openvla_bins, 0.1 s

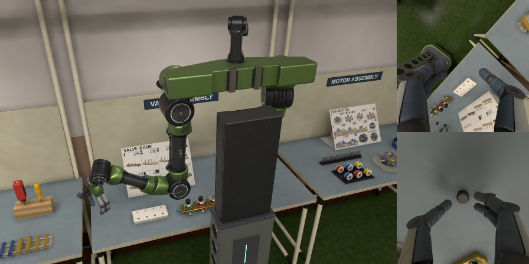R 257 238 2162, 0 88 48, 92 19 -35, 41, tips 0 -29 146, 12 28 147, -12 28 146. L -440 330 1432, 0 88 48, -79 -29 54, 60, tips 0 39 145, 12 -38 146, -12 -38 147. Base. Camera 2111, 0 -88 -48

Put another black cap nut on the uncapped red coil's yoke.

128 130 129 128 128 128 83 128 128 128 128 128 128 128 128 128 128 128 128 128 128 128 122 128 128 128 128 128 128 128 128 128 128 128 128
